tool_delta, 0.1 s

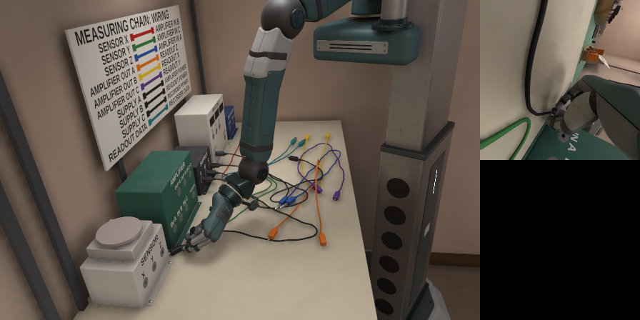R -176 550 700, -84 54 8, -6 7 -100, 11, tips 15 28 124, 16 65 125, 6 43 74. Base. Camera 567, -4 44 90, 100 9 0

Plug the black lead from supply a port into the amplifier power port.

R504500502500500500501t500500500i500500500m500500500 B500500500
